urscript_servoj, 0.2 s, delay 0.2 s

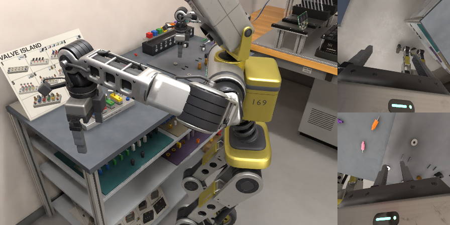R joints 88 107 -86 104 -89 92 -6, 267 -547 120, 0 0 -100, 5 -100 0, 35. L joints -14 124 28 95 124 -97 20, 385 382 317, 0 0 -100, 0 -100 0, 110. Torso joints 381. Base. Camera 103 933 805, 12 -80 -59, -99 -15 1
servoj([1.5342, 1.8753, -1.4985, 1.8225, -1.5493, 1.6029, -0.1061]) # right
rq_move(174) # right
servoj([-0.2515, 2.1699, 0.4972, 1.6504, 2.1663, -1.6887, 0.3437]) # left
rq_move(0) # left
set_torso([0.381])
set_base([0.000, 0.000, 0.0000])

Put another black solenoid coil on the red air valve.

servoj([1.4996, 1.9934, -1.5000, 1.6001, -1.5441, 1.5726, 0.0017]) # right
servoj([-0.2516, 2.1714, 0.4981, 1.6478, 2.1676, -1.6912, 0.3428]) # left
set_torso([0.380])
set_base([0.000, 0.000, -0.0003])
